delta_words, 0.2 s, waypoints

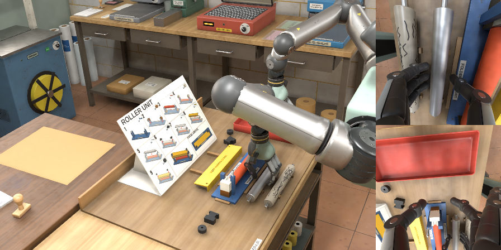R 292 833 1505, 0 100 0, 86 0 -51, 48, tips 0 -34 145, 23 101 131, 0 32 146, -23 102 130. L 213 922 1250, 9 99 -6, -86 10 51, 41, tips 0 32 145, 23 -27 146, 0 -27 147, -23 -26 147. Base. Camera 1825, -3 49 87, 100 5 0

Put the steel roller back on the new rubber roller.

R right 0 open 1t500500500i500503498r500500500 L down 7 near 1 tipaway 0 close 2t500498500i500499500m500499500r500499500 B500500500
